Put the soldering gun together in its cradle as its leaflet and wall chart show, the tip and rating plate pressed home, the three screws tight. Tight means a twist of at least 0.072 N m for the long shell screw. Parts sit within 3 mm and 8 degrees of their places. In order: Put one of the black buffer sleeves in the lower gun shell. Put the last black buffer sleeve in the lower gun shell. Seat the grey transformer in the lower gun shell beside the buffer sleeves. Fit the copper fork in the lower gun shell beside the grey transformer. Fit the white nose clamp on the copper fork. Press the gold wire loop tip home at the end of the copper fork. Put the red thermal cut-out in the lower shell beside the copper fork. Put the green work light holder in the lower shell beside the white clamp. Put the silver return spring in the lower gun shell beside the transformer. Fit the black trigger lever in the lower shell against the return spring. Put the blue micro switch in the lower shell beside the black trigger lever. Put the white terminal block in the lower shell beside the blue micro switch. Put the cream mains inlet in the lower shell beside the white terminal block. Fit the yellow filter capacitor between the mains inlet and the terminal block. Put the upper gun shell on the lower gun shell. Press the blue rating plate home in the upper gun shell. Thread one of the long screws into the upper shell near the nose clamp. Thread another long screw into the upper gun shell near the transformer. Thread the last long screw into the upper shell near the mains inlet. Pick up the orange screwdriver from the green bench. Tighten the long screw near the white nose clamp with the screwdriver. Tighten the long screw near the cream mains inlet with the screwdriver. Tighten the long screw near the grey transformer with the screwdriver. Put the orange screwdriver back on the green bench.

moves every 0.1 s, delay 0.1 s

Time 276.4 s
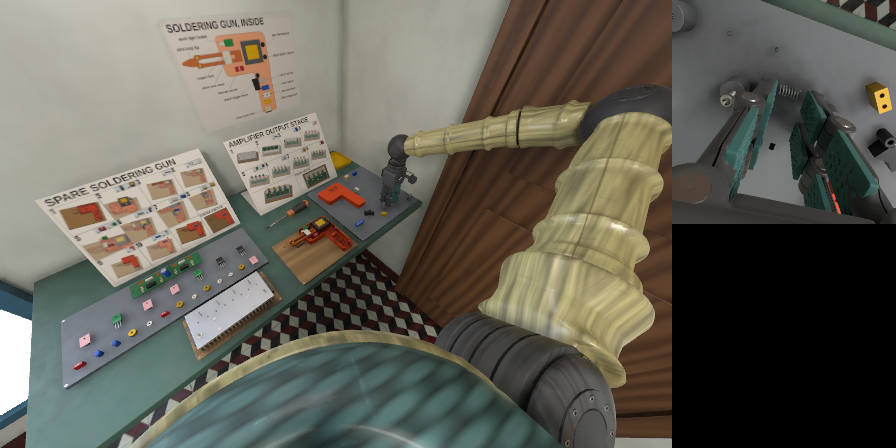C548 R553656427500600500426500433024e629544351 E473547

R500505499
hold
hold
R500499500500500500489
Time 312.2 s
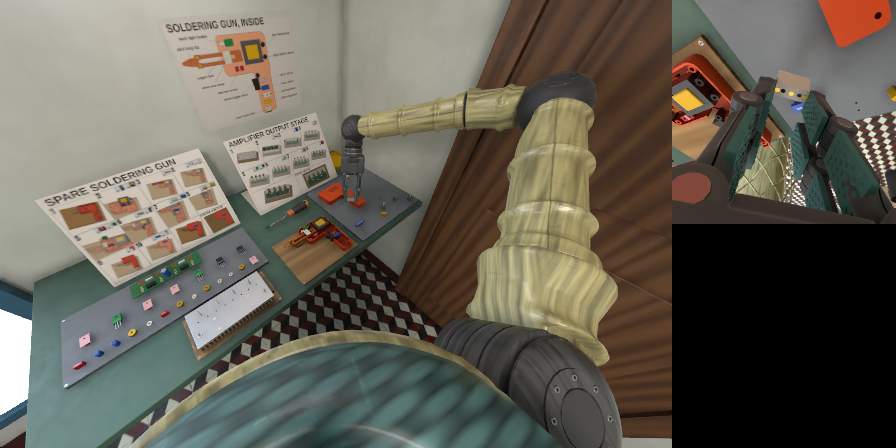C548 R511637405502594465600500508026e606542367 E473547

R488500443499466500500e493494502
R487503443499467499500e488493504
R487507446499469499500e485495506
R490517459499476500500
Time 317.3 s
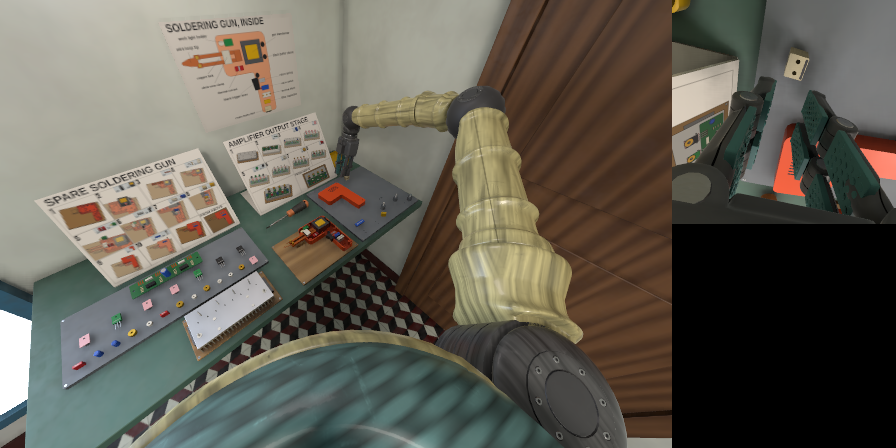C548 R505648468483598487562500421026e577552380 E473547

hold
R500499499
hold
hold
R503503502
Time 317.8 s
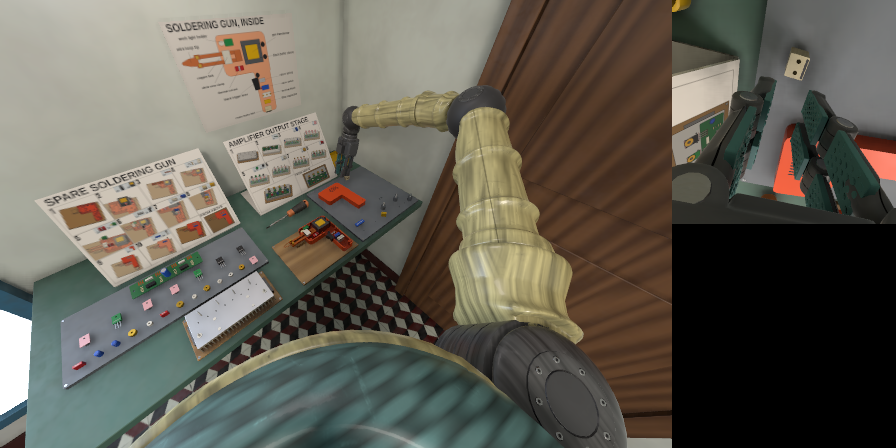C548 R505648468483598487562500421026e577552380 E473547

R507507504499499500500
R506509504
R503509503
R501509501
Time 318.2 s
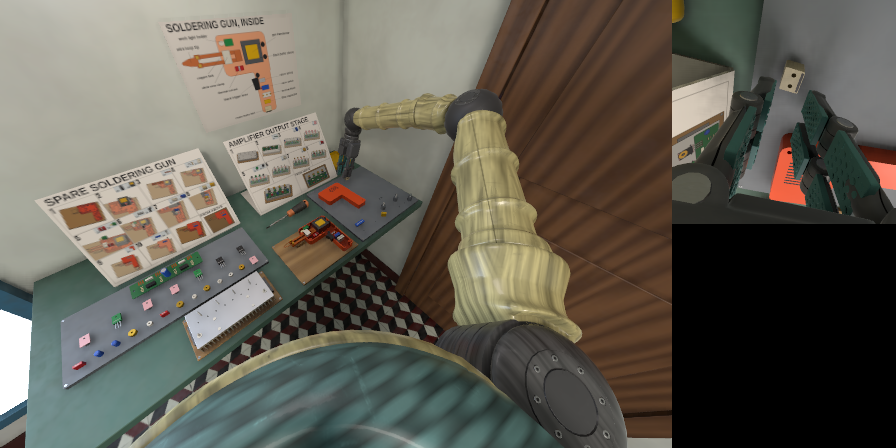C548 R507651470483598486563500422026e576555381 E473547

R500508499
R500504499
hold
R500499499500500499485
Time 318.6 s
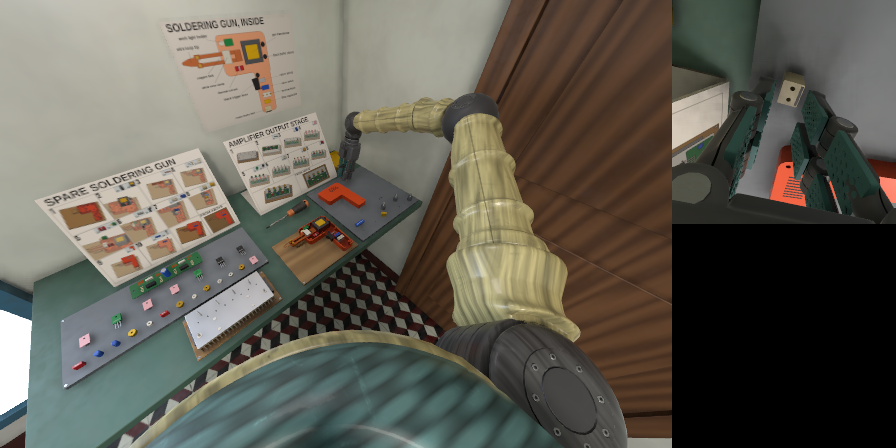C548 R508654470483598486563500422026e576556381 E473547

hold
R499499500
hold
hold
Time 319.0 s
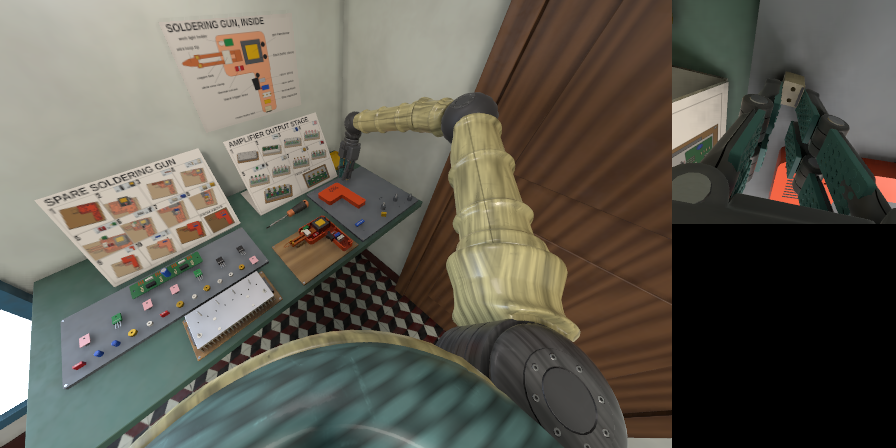C548 R508654470484598486563499422015e575556381 E473547

R500499499500500500494
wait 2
R499500500
R499498500
R499490499
R500481498
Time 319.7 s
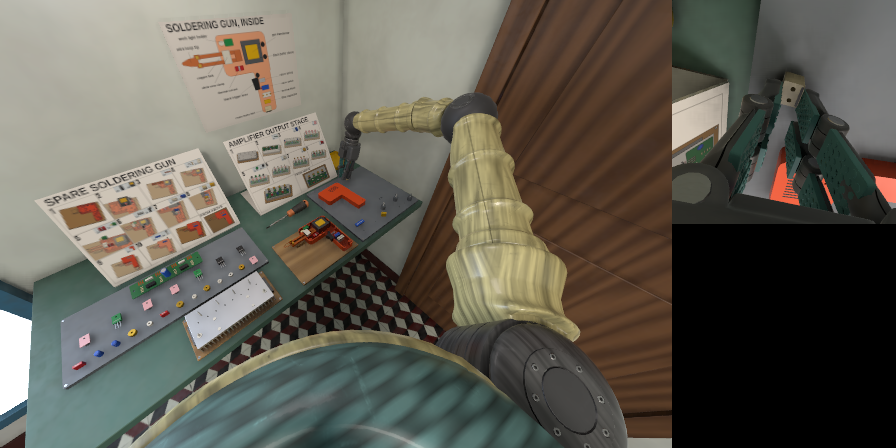C548 R508653470484598486563499422015e575555381 E473547

R500469492
R499463484e519479490
R498470468
R498483453500499500500
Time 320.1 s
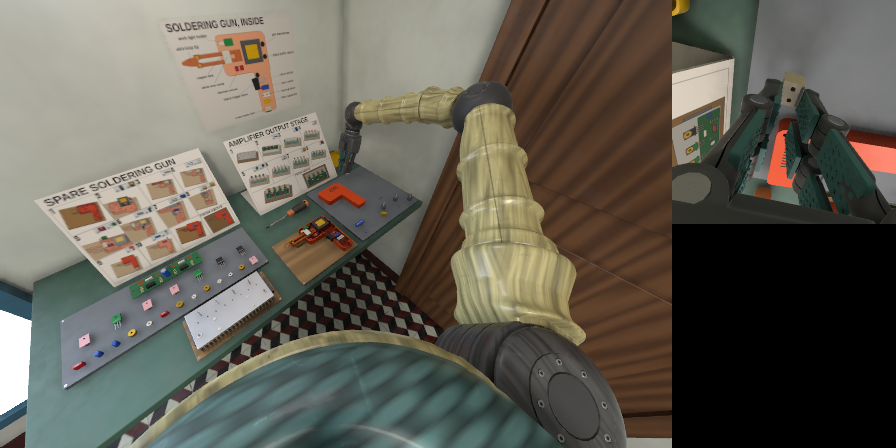C548 R508640465484598487562500422015e583546377 E473547

R498493446
R498498444e533488483
R497500444499499500500e532493483
R498500444
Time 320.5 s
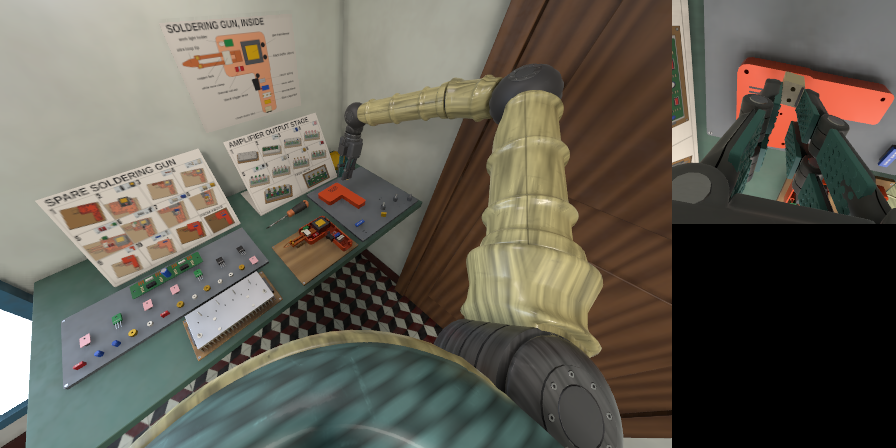C548 R507638442484598488563500422015e599539369 E473547

R498499444499499501500
R498499444
R498500444499499500500e522497486
R498501445e521499487
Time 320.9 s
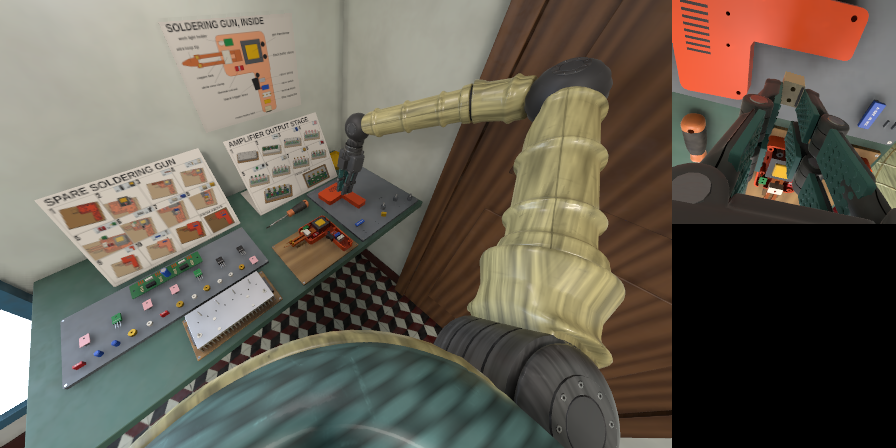C548 R506637417483598488564501423015e610536362 E473547

R497501445499499500500e518499488
R497500444e517498488
R498500444499499500500e515499489
R498500444e513499490
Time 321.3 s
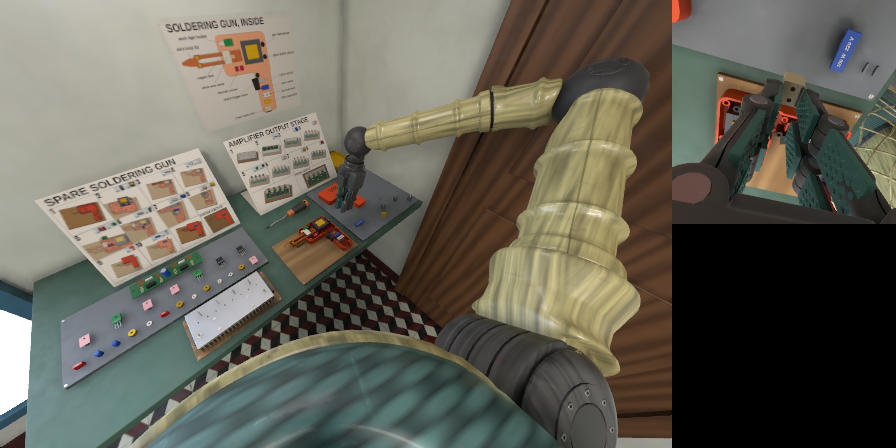C548 R505638393483598487565501424015e618536357 E473547

R498503445499499500500e512500491
R498507449e508501494
R498515462e501503500
R498522476e496505505
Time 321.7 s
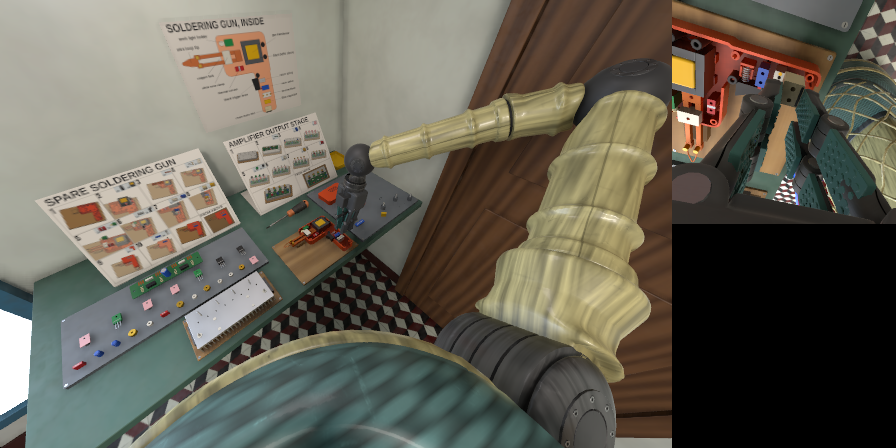C548 R504640371483598487566501425015e621536354 E473547

R499521489
R500515497500499500500
R500507499
hold
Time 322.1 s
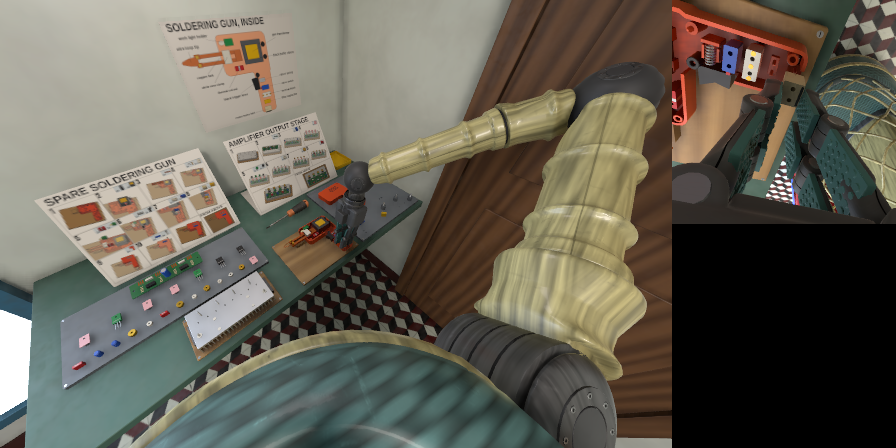C548 R504648366484598486566500425015e619537356 E473547

hold
R500500500
hold
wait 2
R500499500495501504500
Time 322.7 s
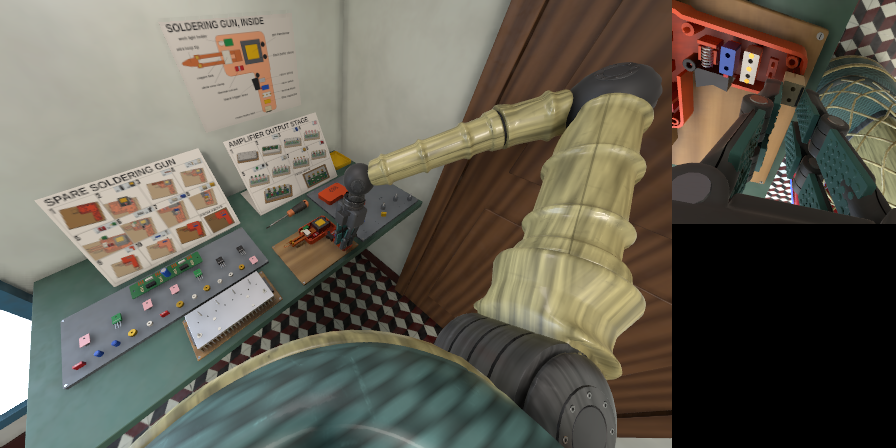C548 R504648366484598486566501425015e619537356 E473547

R501499501491501509500
R502500502491501510500
R502501502493500509500
R500501501495500505500
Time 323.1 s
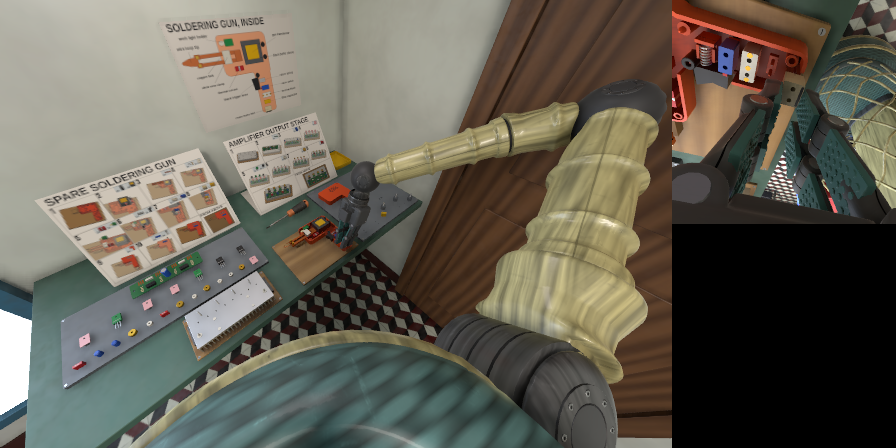C548 R505648367473593476565500424015e627546353 E473547

R500501500
R500500500500500500500
R501500500
R501500500
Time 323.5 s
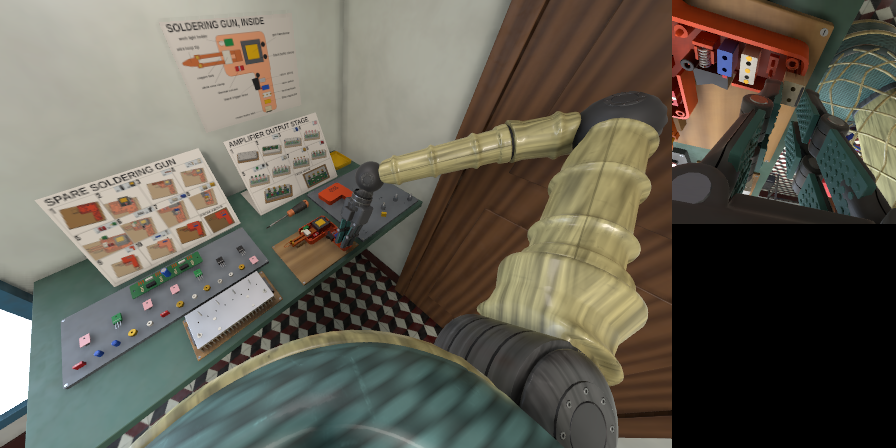C548 R505649367470592473566500424015e628547352 E473547

R500500500501500499500
R499501500504500496500
R498502499507500492500e485486508
R497504498508500490500
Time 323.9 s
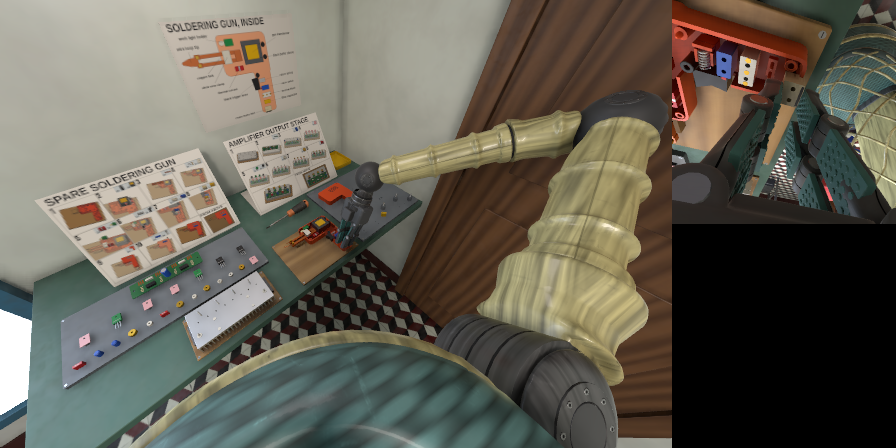C548 R505649367473594477565500424015e625544354 E473547

R497504498507500491500
R498503499505500495500
R499503499
R500504499
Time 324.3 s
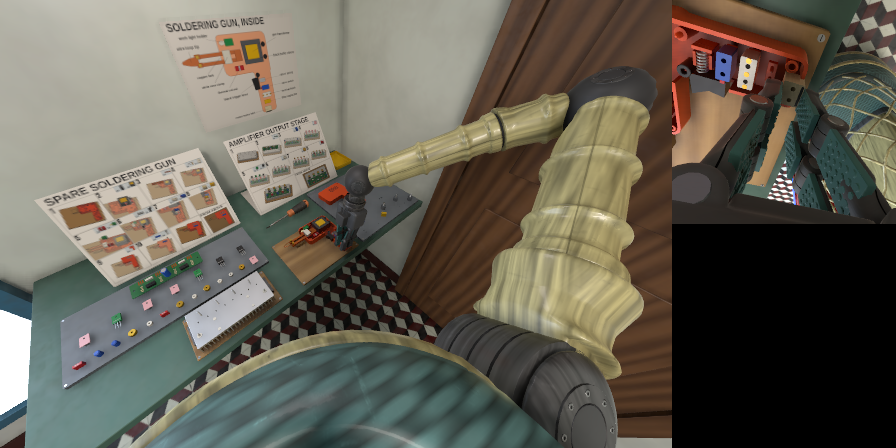C548 R504651366483598486565500424015e619538357 E473547

R500507499
hold
hold
R499500499500500500500
